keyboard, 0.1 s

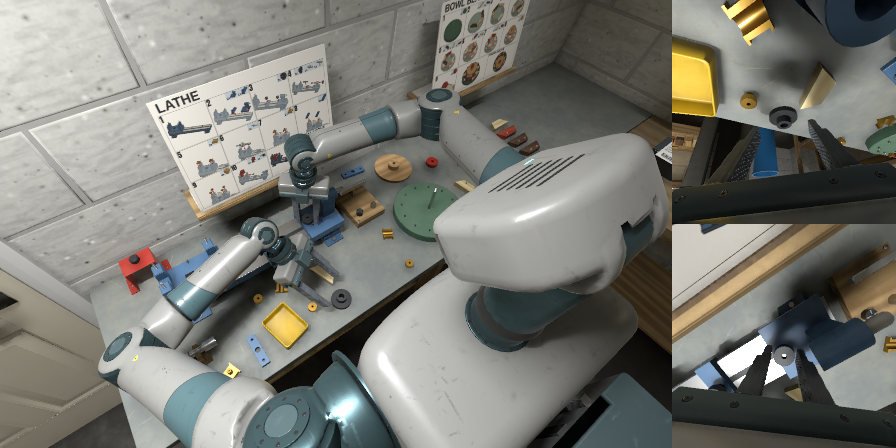R -73 830 607, 0 100 0, 100 0 -9, 40. L -7 867 401, 62 76 -17, 26 0 97, 80. Base. Camera 926, 1 82 58, 100 -1 0

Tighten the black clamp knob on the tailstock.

-
